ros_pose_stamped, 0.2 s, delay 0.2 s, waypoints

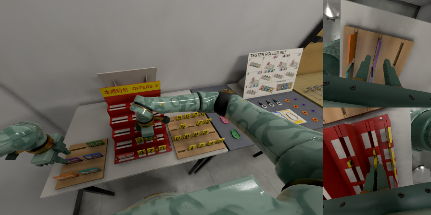R 384 -9 104, 0 0 -100, -100 0 0, 4. L 376 378 73, 0 1 -100, 100 0 0, 30. Base. Camera 119 -17 591, 66 -15 -74, -22 -98 0
right_pose: {position: {x: 0.3842, y: -0.0093, z: 0.1042}, orientation: {x: 0.709, y: -0.705, z: 0.000, w: 0.000}}
right_gripper: {position: 0.0039}
left_pose: {position: {x: 0.3761, y: 0.3778, z: 0.0727}, orientation: {x: -0.707, y: -0.707, z: -0.002, w: 0.002}}
left_gripper: {position: 0.0299}
base: {forward: 0.0000, left: 0.0000, turn_left: 0.000}

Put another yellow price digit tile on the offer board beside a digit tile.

right_pose: {position: {x: 0.3844, y: -0.0101, z: 0.0967}, orientation: {x: 0.709, y: -0.706, z: -0.001, w: 0.001}}
right_gripper: {position: 0.0000}
left_pose: {position: {x: 0.3759, y: 0.3781, z: 0.0731}, orientation: {x: -0.707, y: -0.707, z: -0.007, w: 0.009}}
base: {forward: 0.0002, left: 0.0001, turn_left: 0.000}
